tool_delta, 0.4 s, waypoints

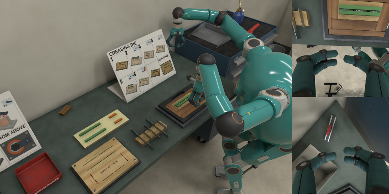R 196 814 1450, 0 100 0, 100 0 10, 16, tips 0 -17 129, 12 15 130, -12 15 130. L 249 781 850, 0 100 1, 74 0 67, 13, tips 0 16 129, 12 -14 130, -12 -14 130. Base. Camera 921, 0 66 75, 100 1 0

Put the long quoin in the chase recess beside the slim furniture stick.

R539474550500500539499t500500501i500501501m500501501 L457420475502500500501t500499500i500500500m500500500 B500500500
